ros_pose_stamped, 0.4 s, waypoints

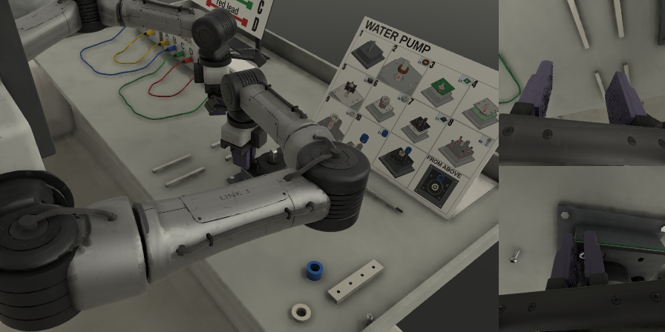R 493 21 62, 0 0 -100, 94 33 0, 10. L 520 166 126, 0 1 -100, -50 -87 0, 61. Base. Camera 31 -610 687, 47 62 -64, 80 -59 1
right_pose: {position: {x: 0.4926, y: 0.0215, z: 0.0619}, orientation: {x: -0.578, y: -0.816, z: 0.002, w: 0.000}}
right_gripper: {position: 0.0096}
left_pose: {position: {x: 0.5195, y: 0.1660, z: 0.1260}, orientation: {x: -0.966, y: 0.260, z: 0.002, w: 0.003}}
left_gripper: {position: 0.0605}
base: {forward: 0.0000, left: 0.0000, turn_left: 0.000}

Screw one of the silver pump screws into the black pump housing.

right_pose: {position: {x: 0.4996, y: 0.0214, z: 0.0620}, orientation: {x: -0.786, y: -0.618, z: 0.002, w: 0.001}}
right_gripper: {position: 0.0001}
left_pose: {position: {x: 0.5197, y: 0.1660, z: 0.1260}, orientation: {x: -0.966, y: 0.260, z: 0.002, w: 0.003}}
